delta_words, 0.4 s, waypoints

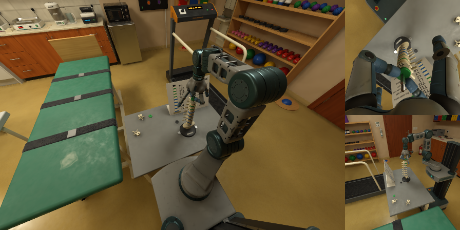R 132 501 515, 0 100 0, -43 0 90, 19, tips 0 -19 127, 103 0 153, 0 19 127, -102 0 153. Base. Head -22 52. Camera 855, 0 78 62, 100 0 0

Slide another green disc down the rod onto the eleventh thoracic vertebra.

R left 1 down 2 close 4t500501499i499500500m500498499r500500500 B500500500
